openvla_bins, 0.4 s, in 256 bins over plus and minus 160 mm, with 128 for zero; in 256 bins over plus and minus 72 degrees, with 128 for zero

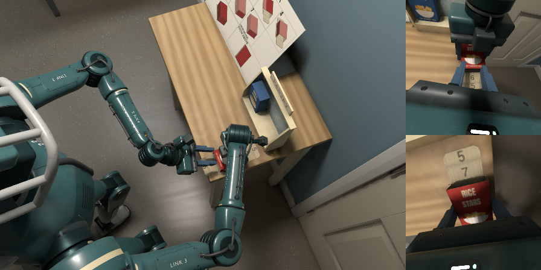R 93 72 1161, -2 33 94, 35 89 -31, 69. L 25 68 1108, 82 8 57, 14 93 -33, 34. Base. Camera 1935, 0 -34 -94

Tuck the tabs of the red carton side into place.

123 115 97 135 131 119 138 90 89 100 136 137 133 129 128 128 128
